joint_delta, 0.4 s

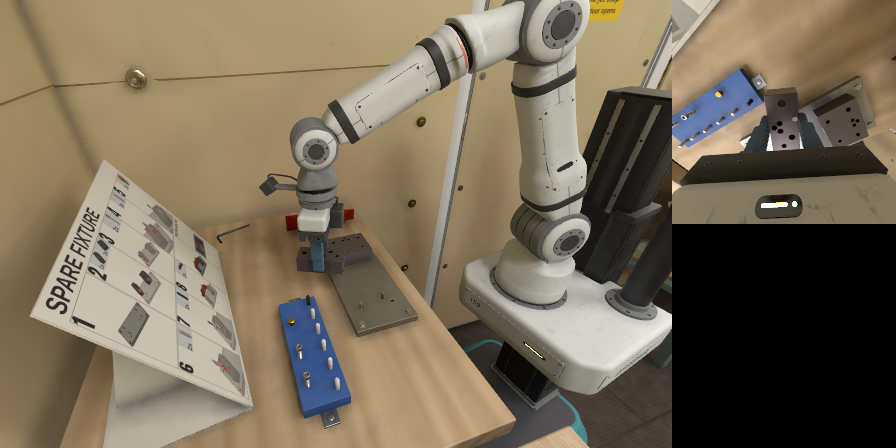R joints 17 17 103 0 61 18, 529 -144 88, -1 0 -100, -58 -82 1, 39. Torso joints 399. Camera 722 318 473, -38 -76 -53, -89 46 -2

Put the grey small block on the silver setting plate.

R421404621502477369488
